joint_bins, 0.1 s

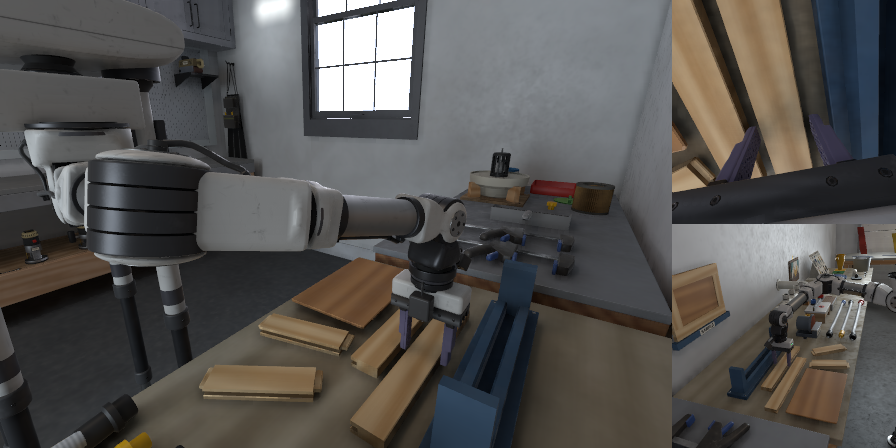R joints 17 98 -101 93 -83 79 -15, 723 258 829, 0 0 -100, 100 -2 0, 58. Torso joints 597. Base. Camera 874 -207 1188, -56 78 -30, 81 58 0

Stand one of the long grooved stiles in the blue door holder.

128 127 127 128 127 127 128 135 128 128 128 128
